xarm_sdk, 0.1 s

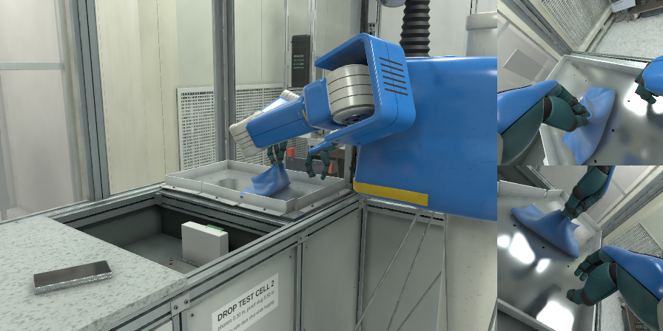R 455 -279 58, 5 -1 -100, 100 -7 5, 30, tips 15 24 125, 21 69 126, 4 69 126. L 549 -175 108, -12 5 -99, -94 31 13, 0, tips 12 -41 124, 22 -47 125, 4 -49 126. Base. Camera -297 1019 418, 62 -75 -21, -77 -63 -1
right.set_servo_cartesian([454.8, -278.6, 57.6, 176.9, 0.2, 86.2])
right.set_gripper_position(267)
right.move_thumb(14.8, 24.1, 124.7)
right.move_index(21.2, 69.4, 125.6)
right.move_middle(4.3, 69.1, 125.7)
left.set_servo_cartesian([548.9, -174.8, 108.4, 172.6, 0.5, -108.0])
left.set_gripper_position(0)
left.move_thumb(12.4, -41.1, 124.0)
left.move_index(21.8, -47.1, 124.6)
left.move_middle(4.2, -48.5, 126.3)
base.move(0.0, 0.0, 0.0)

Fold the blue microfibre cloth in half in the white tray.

right.set_servo_cartesian([454.9, -278.6, 57.8, 176.9, 0.2, 86.2])
right.set_gripper_position(265)
right.move_thumb(15.0, 23.6, 124.8)
right.move_index(21.2, 69.2, 125.6)
right.move_middle(4.3, 68.9, 125.6)
left.set_servo_cartesian([558.7, -173.6, 128.7, 176.0, 0.6, -100.0])
left.move_thumb(19.3, -73.6, 106.8)
left.move_index(18.2, -25.7, 112.9)
left.move_middle(5.5, -36.0, 119.0)
base.move(0.0, -0.1, 0.0)
